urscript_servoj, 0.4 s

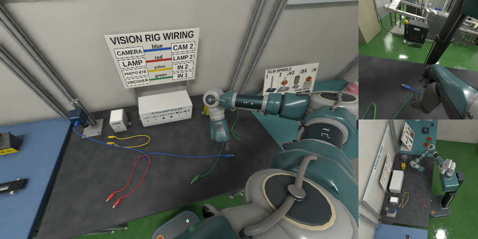R joints 66 79 -86 109 -78 104 73, 287 -371 101, -15 -33 -93, -84 55 -6, 14, tips 18 27 106, 17 67 107, 6 44 74, -10 40 66, -21 39 59. Torso joints 764. Base. Camera 120 -41 631, 57 -30 -77, -47 -88 0
servoj([1.1507, 1.3714, -1.4941, 1.9087, -1.3604, 1.8237, 1.2686])
rq_move(219)
set_thumb([0.018, 0.027, 0.106])
set_index([0.017, 0.067, 0.107])
set_middle([0.006, 0.044, 0.074])
set_ring([-0.010, 0.040, 0.066])
set_little([-0.021, 0.039, 0.059])
set_torso([0.764])
set_base([0.000, 0.000, 0.0000])

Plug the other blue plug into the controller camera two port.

servoj([1.1702, 1.3688, -1.5677, 1.9276, -1.3815, 1.8973, 1.3079])
set_thumb([0.017, 0.026, 0.107])
set_middle([0.006, 0.044, 0.073])
set_torso([0.766])
set_base([0.000, 0.000, 0.0004])
